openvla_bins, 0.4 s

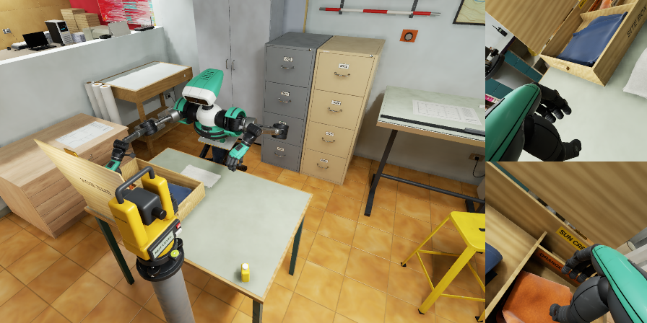R -711 126 1476, -3 85 52, -46 45 -76, 49, tips 15 15 125, 21 78 126, 4 79 125, -12 79 121, -28 81 109. L -39 23 1428, -2 82 57, 83 -31 46, 41, tips 15 -19 124, 21 -74 125, 4 -75 125, -12 -75 122, -28 -78 109. Base. Camera 1862, -1 -81 -59

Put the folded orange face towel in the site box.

151 75 119 123 111 119 132 128 128 128 128 128 128 128 128 128 128 129 128 128 128 128 128 128 128 128 128 128 108 128 128 128 128 128 128 128 128 128 128 128 128 128 128 128 128 128 128
